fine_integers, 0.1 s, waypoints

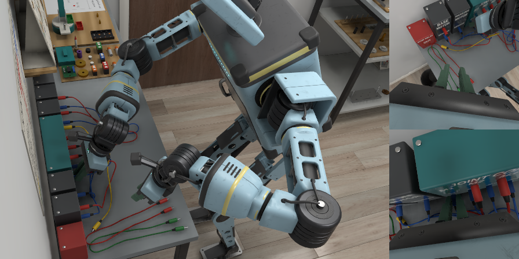R 615 87 41, 52 0 -85, -1 -100 0, 11. L 481 284 176, 37 -32 -87, -67 -75 -1, 23. Base. Camera 668 898 1110, -32 -62 -72, -94 33 13
61548,8673,4133,-30243,220,-8465,1071,48050,28409,17608,26947,-10339,7148,2343,0,0,0

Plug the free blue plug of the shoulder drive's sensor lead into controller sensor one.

61749,8585,4220,-30170,195,-8674,0,48171,28419,17548,26998,-10220,7172,2343,46,0,-3
